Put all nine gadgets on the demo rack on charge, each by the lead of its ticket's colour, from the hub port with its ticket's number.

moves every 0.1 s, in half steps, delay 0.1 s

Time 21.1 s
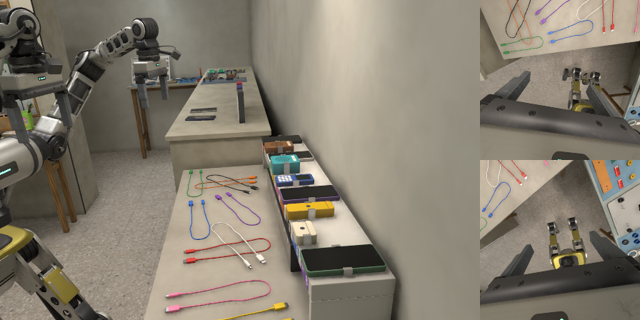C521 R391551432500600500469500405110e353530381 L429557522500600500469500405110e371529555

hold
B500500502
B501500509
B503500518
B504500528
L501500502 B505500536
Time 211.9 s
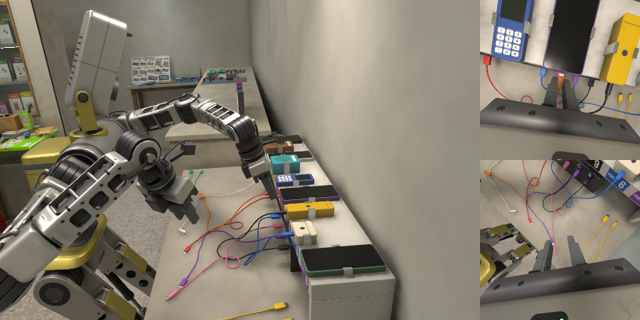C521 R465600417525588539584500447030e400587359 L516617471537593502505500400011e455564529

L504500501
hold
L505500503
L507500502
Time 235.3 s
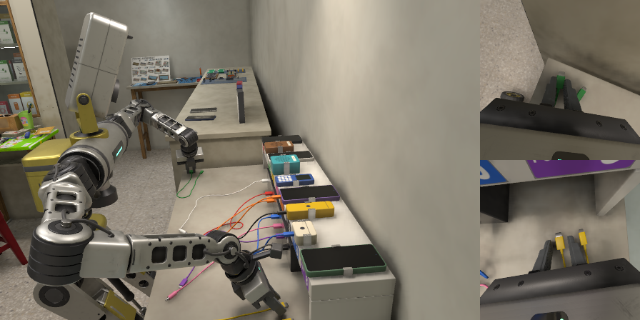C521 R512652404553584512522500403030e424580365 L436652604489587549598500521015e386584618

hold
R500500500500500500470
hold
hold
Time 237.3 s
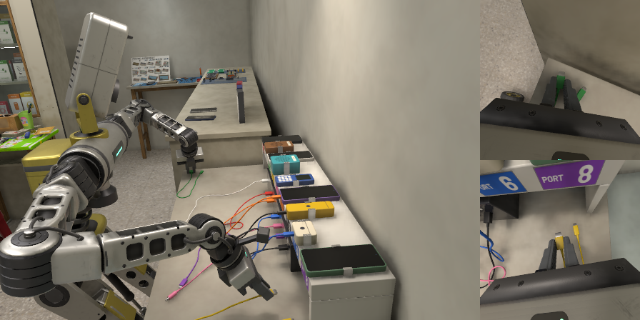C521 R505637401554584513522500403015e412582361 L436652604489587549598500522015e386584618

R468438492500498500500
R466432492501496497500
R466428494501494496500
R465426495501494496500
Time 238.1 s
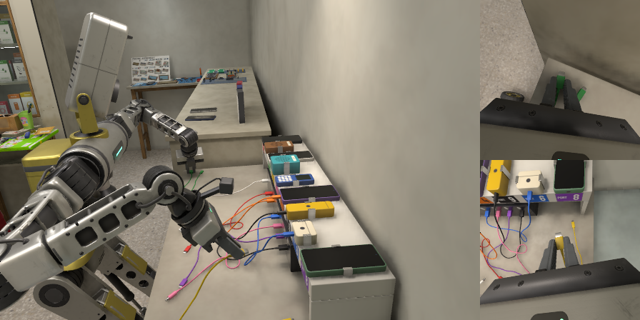C521 R490606398556581518530500405015e398587359 L436652604489587549598500522015e386584618

R477422499503492495500
R481420500503492497500
R483418499501492497500
R485418501501492496500
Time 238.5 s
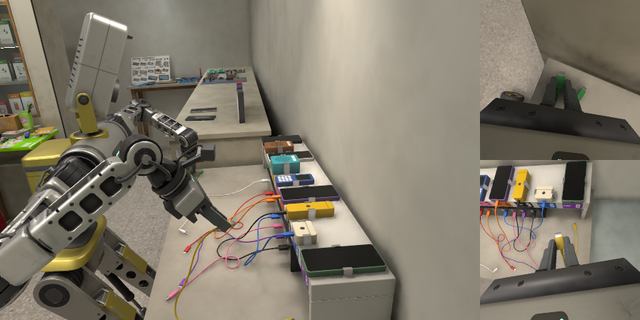C521 R485586398558578523536500407015e400585359 L436652604489587549598500522015e386584618

R488416502501492496500
R486416503501492497500
R485416505503490497500
R485416507503490495500
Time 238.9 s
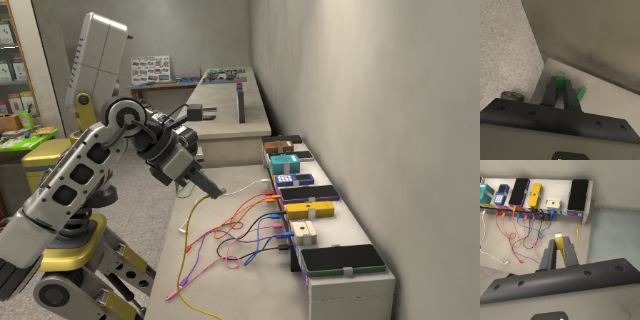C521 R482571399558577527542500409015e405580360 L436652604489587549598500521015e386584618

R484416508501492496500e523458507
R484418509501492497500
R484420509503490497500
R487422511503490497500e522454514
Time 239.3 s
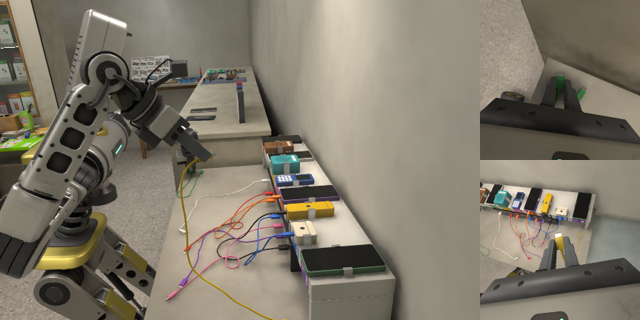C521 R478551401558574533549501413015e411571361 L436652604489587549598500522015e387582618

R489420510501490496500
R491420509501492496500
R493424511501492497500
R493430511501492497500
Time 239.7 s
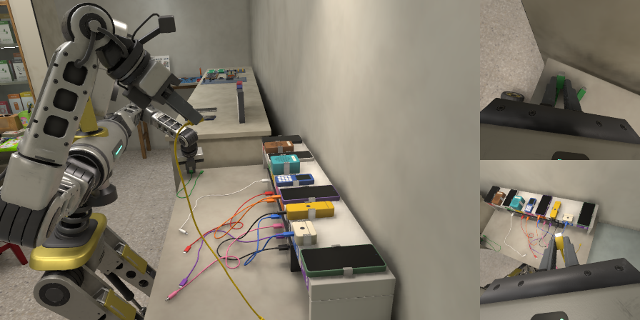C521 R476534403557573537554500416015e416560365 L436652604489587549598500521015e386582618

R493436511503492497500
R495444510503492497500e507458521
R499450509501494497500
R499458509499496498500
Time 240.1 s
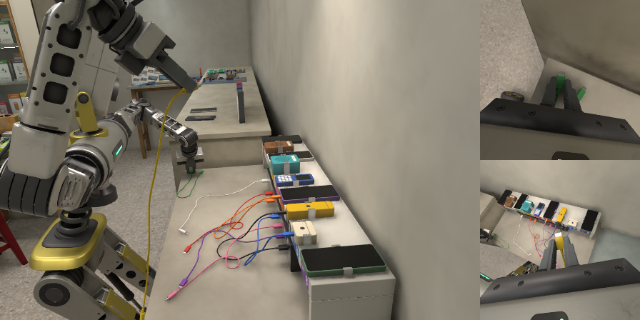C521 R475523405556571541559500419015e418551370 L436652604489587549598500521015e386583618

R501466508501496497500
R499472504501496497500
R499478504
R499486504500498500500
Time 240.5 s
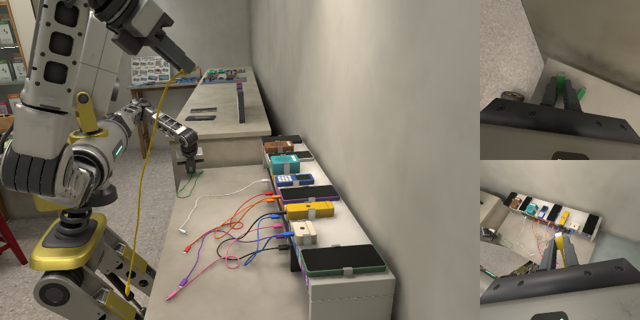C521 R475517406556571543561500421015e420546373 L436652604489587549598500521015e386583618

R501492502
hold
hold
hold
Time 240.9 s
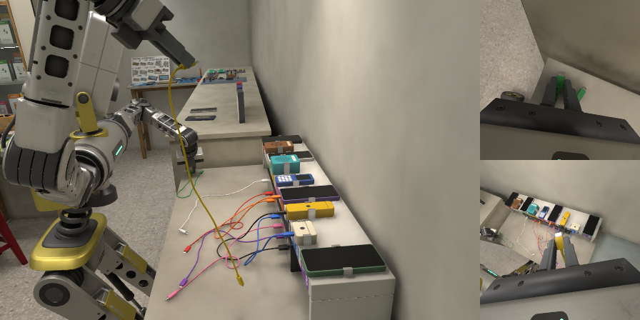C521 R475516406556571543561500421015e420545374 L436652604489587549598500521015e386583618

R500500500
hold
hold
hold
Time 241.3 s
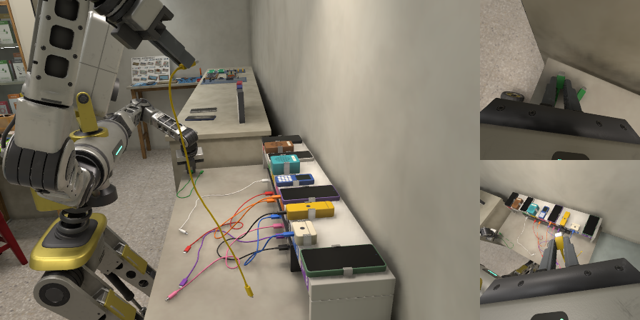C521 R475516406556571543561500421015e420545374 L436652604489587549598500522015e386583618

hold
hold
hold
hold
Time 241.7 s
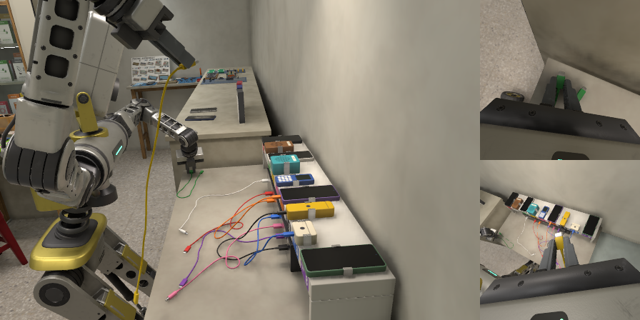C521 R475516406556571543561500421015e420545374 L436652604489587549598500522015e386583618

hold
hold
hold
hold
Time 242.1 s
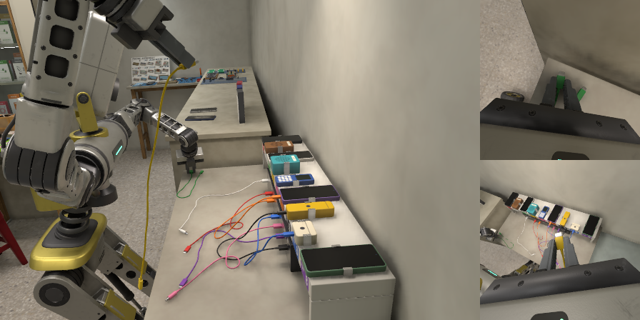C521 R475516406556571543561500421015e420545374 L436652604489587549598500522015e386583618

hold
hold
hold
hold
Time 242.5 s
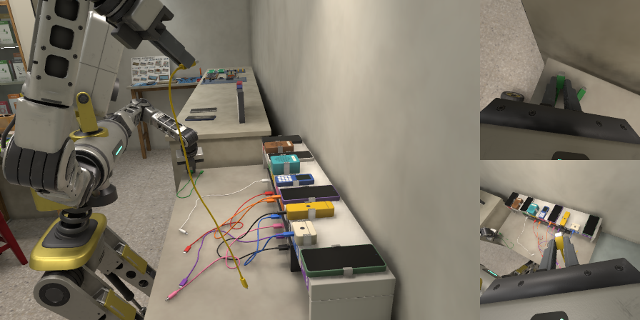C521 R475516406556571543561500421015e420545374 L436652604489587549598500521015e386583618

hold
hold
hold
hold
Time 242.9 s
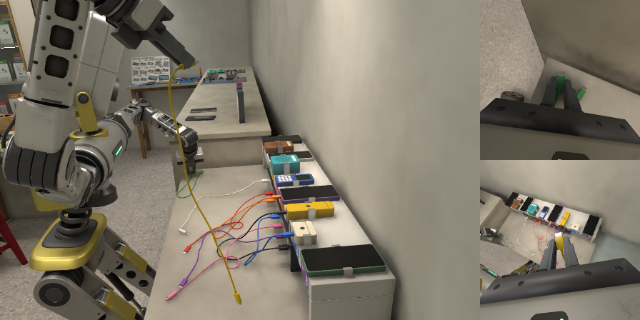C521 R475516406556571543561500421015e420545374 L436652604489587549598500521015e386583618

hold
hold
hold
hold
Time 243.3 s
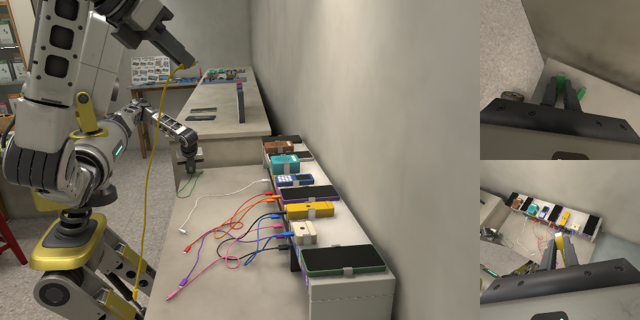C521 R475516406556571543561500421015e420545374 L436652604489587549598500521015e386583618

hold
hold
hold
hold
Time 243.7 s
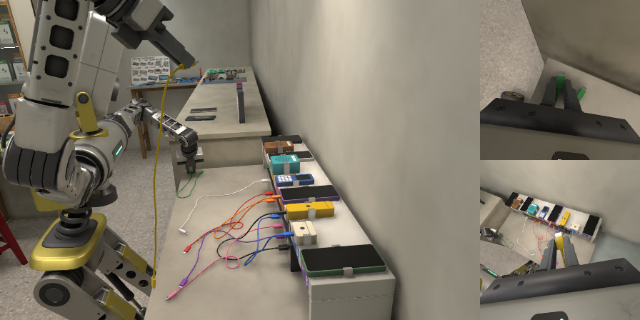C521 R475516406556571543561500421015e420545374 L436652604489587549598500521015e386583618

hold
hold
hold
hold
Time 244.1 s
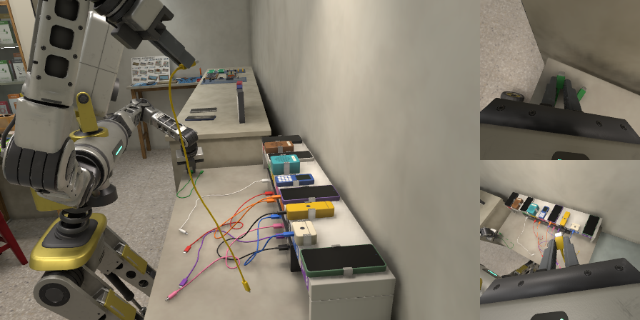C521 R475516406556571543561500421015e420545374 L436652604489587549598500522015e386583618

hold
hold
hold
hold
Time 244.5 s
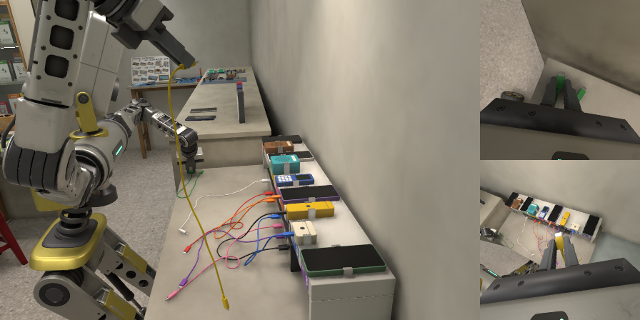C521 R475516406556571543561500421015e420545374 L436652604489587549598500521015e386583618

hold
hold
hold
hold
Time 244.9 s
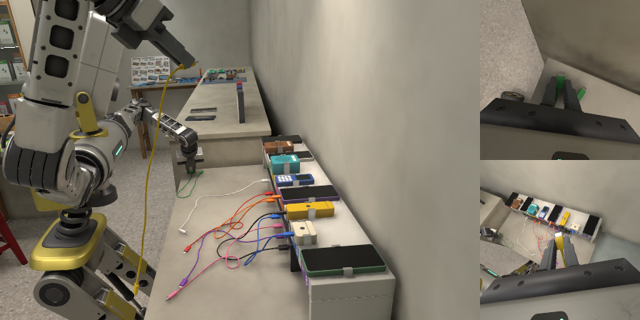C521 R475516406556571543561500421015e420545374 L436652604489587549598500521015e386583618

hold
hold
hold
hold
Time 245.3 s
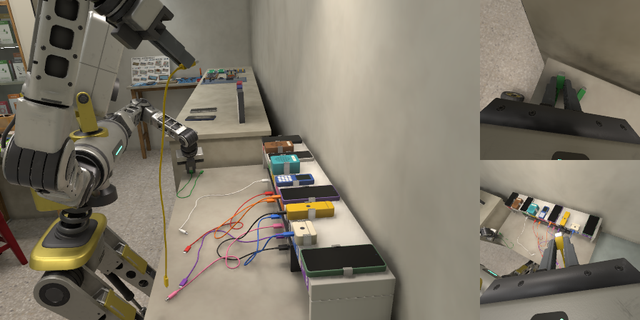C521 R475516406556571543561500421015e420545374 L436652604489587549598500521015e386583618

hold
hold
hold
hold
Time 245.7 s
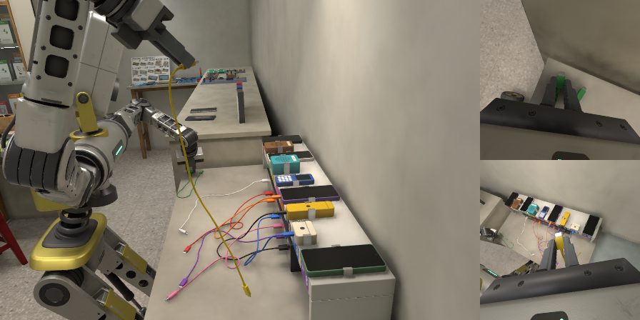C521 R475516406556571543561500421015e420545374 L436652604489587549598500521015e386583618

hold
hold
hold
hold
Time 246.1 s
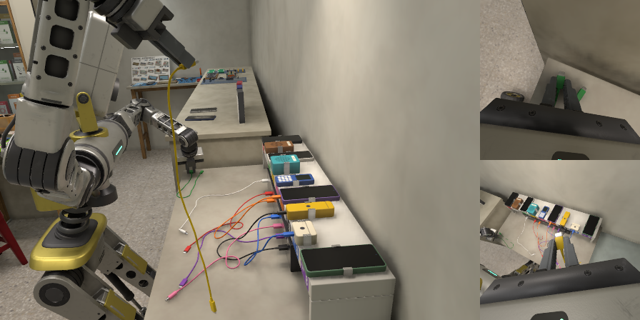C521 R475516406556571543561500421015e420545374 L436652604489587549598500521015e386583618

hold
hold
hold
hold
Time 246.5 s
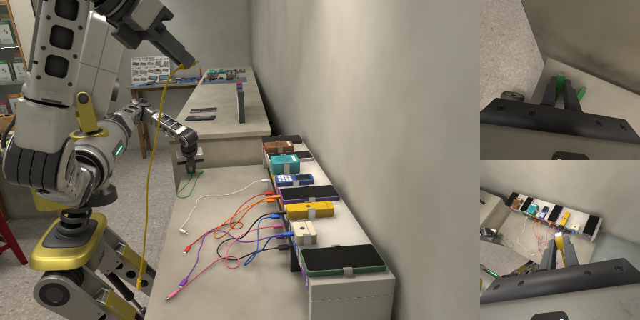C521 R475516406556571543561500421015e420545374 L436652604489587549598500521015e386583618

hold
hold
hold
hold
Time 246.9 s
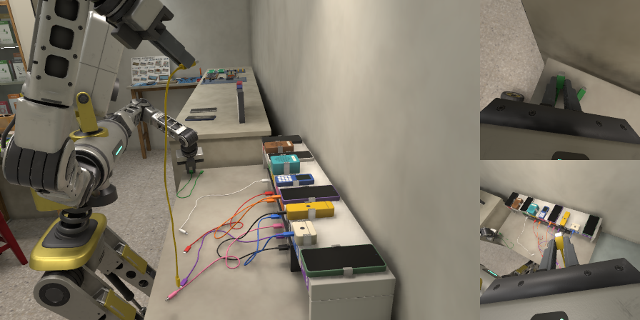C521 R475516406556571543561500421015e420545374 L436652604489587549598500521015e386583618

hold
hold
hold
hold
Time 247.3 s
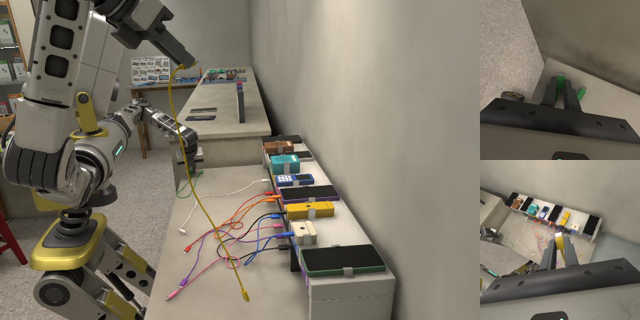C521 R475516406556571543561500421015e420545374 L436652604489587549598500521015e386583618

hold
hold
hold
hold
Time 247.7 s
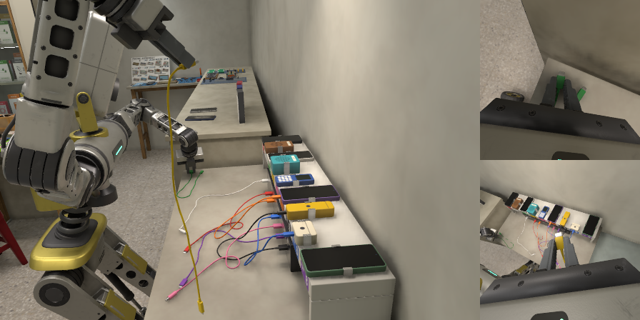C521 R475516406556571543561500421015e420545374 L436652604489587549598500521015e386583618

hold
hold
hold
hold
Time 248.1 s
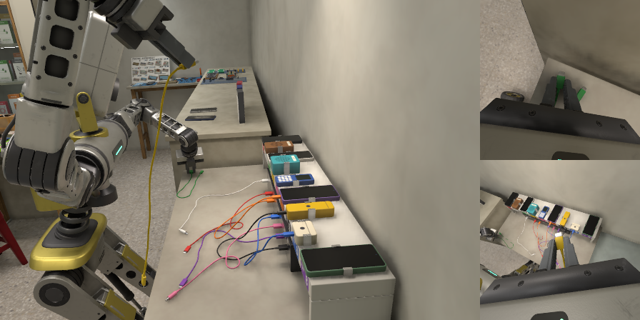C521 R475516406556571543561500421015e420545374 L436652604489587549598500521015e386583618

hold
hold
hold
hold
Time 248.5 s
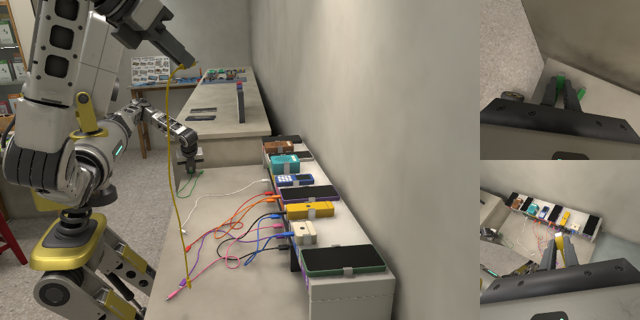C521 R475516406556571543561500421015e420545374 L436652604489587549598500521015e386583618

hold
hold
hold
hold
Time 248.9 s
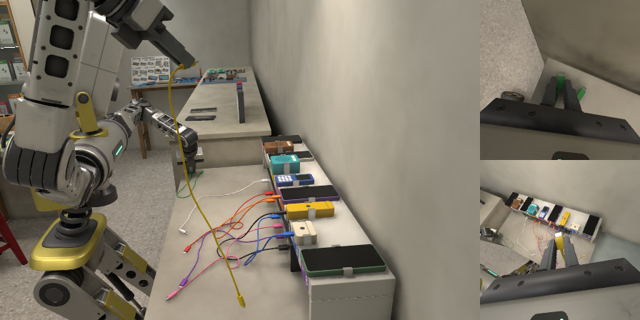C521 R475516406556571543561500421015e420545374 L436652604489587549598500521015e386583618

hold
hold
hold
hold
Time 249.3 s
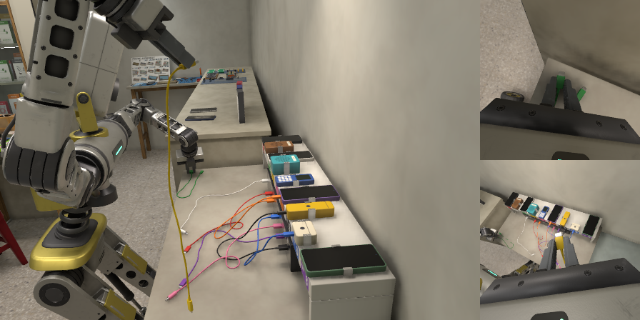C521 R475516406556571543561500421015e420545374 L436652604489587549598500521015e386583618

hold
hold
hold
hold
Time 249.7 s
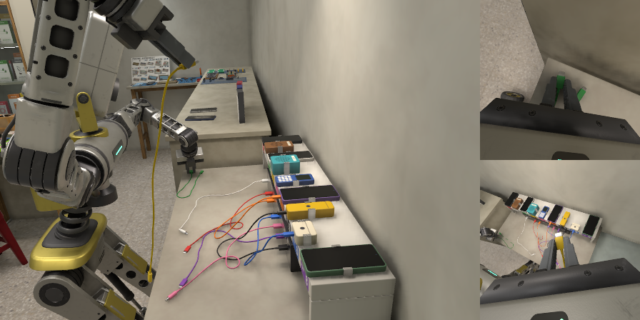C521 R475516406556571543561500421015e420545374 L436652604489587549598500521015e386583618

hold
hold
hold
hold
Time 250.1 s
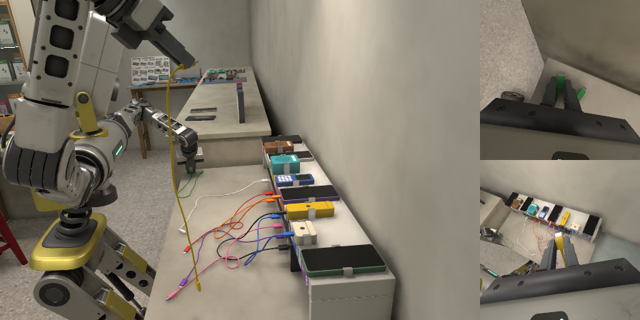C521 R475516406556571543561500421015e420545374 L436652604489587549598500521015e386583618

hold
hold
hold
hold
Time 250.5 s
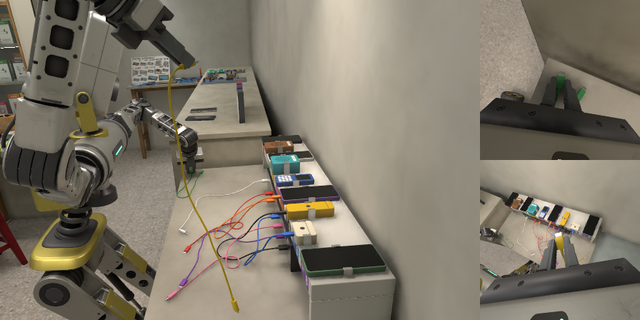C521 R475516406556571543561500421015e420545374 L436652604489587549598500521015e386583618

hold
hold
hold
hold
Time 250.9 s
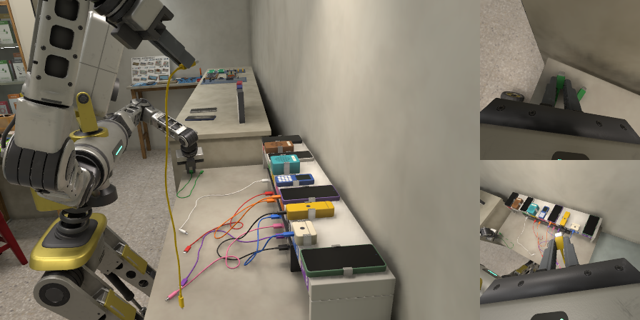C521 R475516406556571543561500421015e420545374 L436652604489587549598500521015e386583618

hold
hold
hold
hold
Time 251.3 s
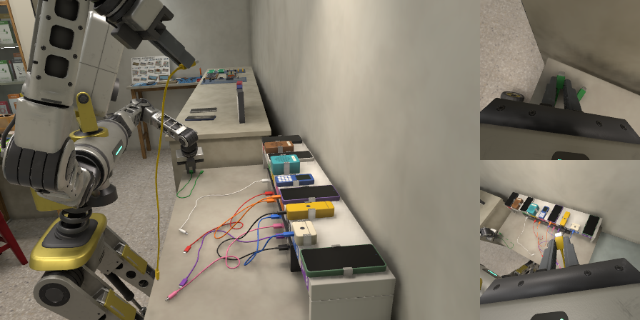C521 R475516406556571543561500421015e420545374 L436652604489587549598500521015e386583618

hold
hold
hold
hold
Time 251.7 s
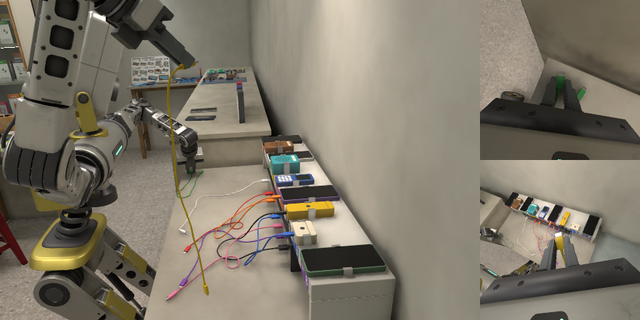C521 R475516406556571543561500421015e420545374 L436652604489587549598500521015e386583618

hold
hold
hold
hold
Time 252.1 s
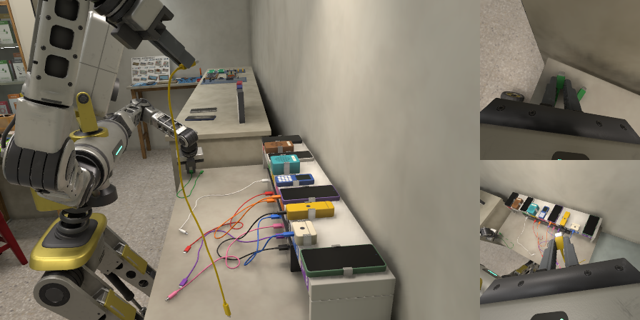C521 R475516406556571543561500421015e420545374 L436652604489587549598500521015e386583618

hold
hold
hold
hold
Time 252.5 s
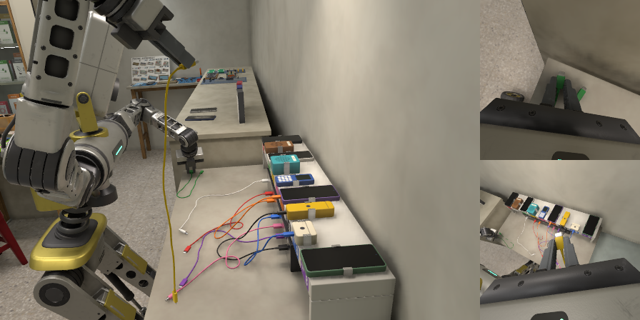C521 R475516406556571543561500421015e420545374 L436652604489587549598500521015e386583618

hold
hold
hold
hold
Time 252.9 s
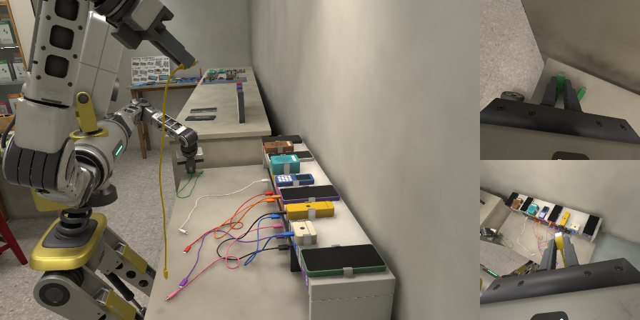C521 R475516406556571543561500421015e420545374 L436652604489587549598500521015e386583618

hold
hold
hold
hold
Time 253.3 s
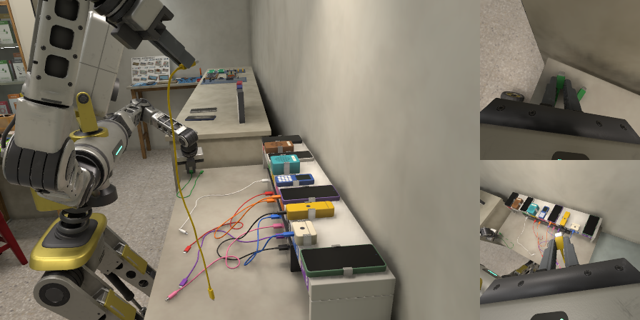C521 R475516406556571543561500421015e420545374 L436652604489587549598500521015e386583618

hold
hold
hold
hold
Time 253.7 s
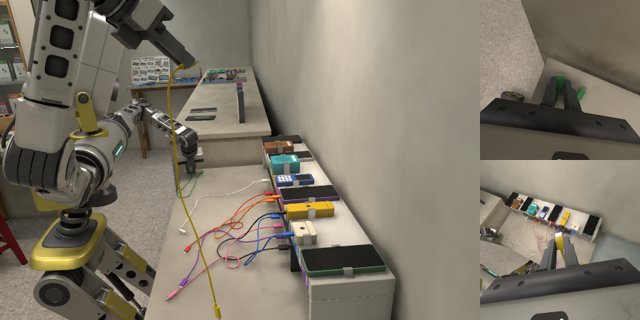C521 R475516406556571543561500421015e420545374 L436652604489587549598500521015e386583618

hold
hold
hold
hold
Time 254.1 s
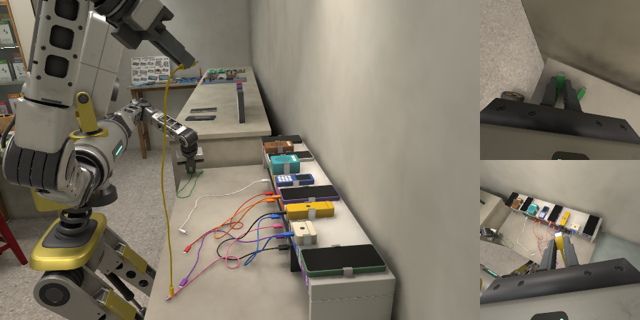C521 R475516406556571543561500421015e420545374 L436652604489587549598500521015e386583618

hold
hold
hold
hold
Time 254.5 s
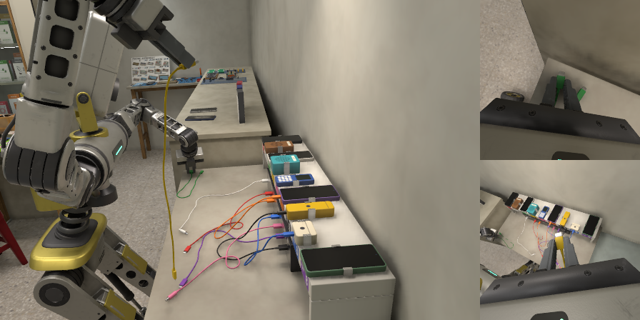C521 R475516406556571543561500421015e420545374 L436652604489587549598500521015e386583618

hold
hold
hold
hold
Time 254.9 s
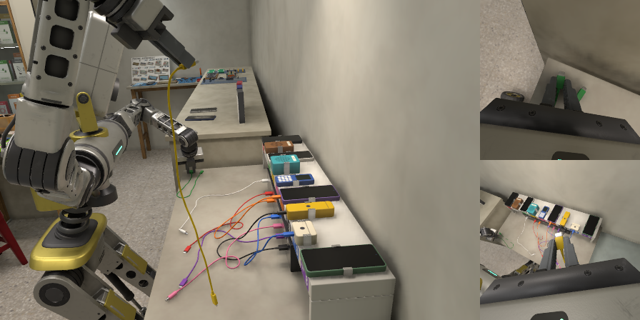C521 R475516406556571543561500421015e420545374 L436652604489587549598500521015e386583618

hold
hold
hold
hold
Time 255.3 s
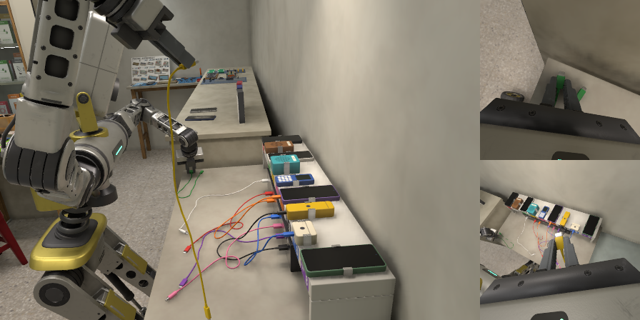C521 R475516406556571543561500421015e420545374 L436652604489587549598500521015e386583618

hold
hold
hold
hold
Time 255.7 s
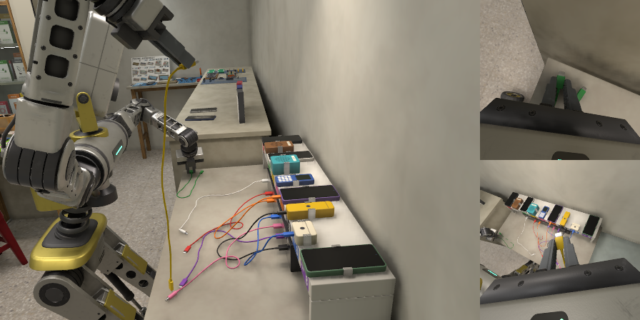C521 R475516406556571543561500421015e420545374 L436652604489587549598500521015e386583618

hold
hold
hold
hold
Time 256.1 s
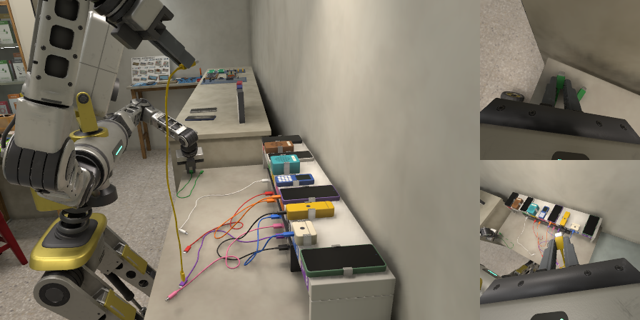C521 R475516406556571543561500421015e420545374 L436652604489587549598500521015e386583618

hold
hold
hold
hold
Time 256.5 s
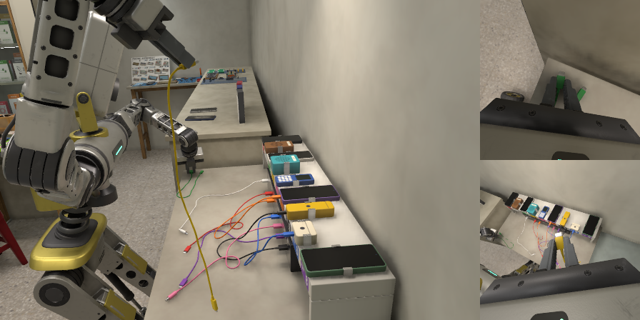C521 R475516406556571543561500421015e420545374 L436652604489587549598500521015e386583618

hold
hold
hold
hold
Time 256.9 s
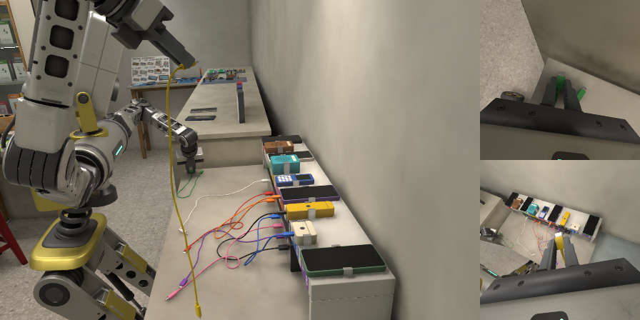C521 R475516406556571543561500421015e420545374 L436652604489587549598500521015e386583618

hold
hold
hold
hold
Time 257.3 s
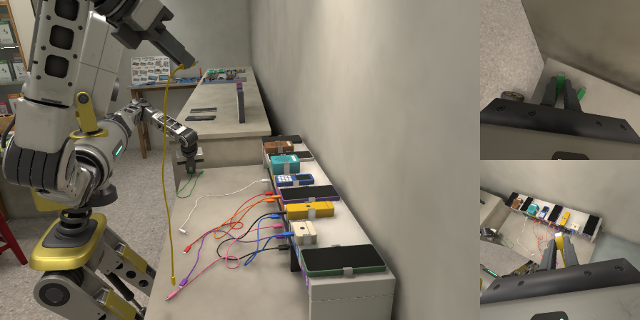C521 R475516406556571543561500421015e420545374 L436652604489587549598500521015e386583618

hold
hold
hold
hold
